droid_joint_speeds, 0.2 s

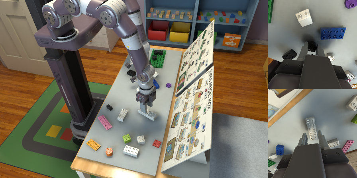R joints 14 62 22 74 0 21 8, 482 -297 68, 0 0 -100, -38 -93 0, 39. L joints -36 66 26 68 -1 20 61, 406 -59 33, 0 1 -100, 41 -91 -1, 30. Torso joints 811. Base. Camera 657 -958 873, -24 67 -70, 96 27 -6

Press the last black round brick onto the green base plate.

[0.00, 0.00, 0.00, 0.00, 0.00, 0.00, 0.00, 0.58, 0.00, -0.03, 0.00, 0.02, 0.00, 0.00, 0.00, 0.99, 0.000, 0.000, 0.000, 0.00]
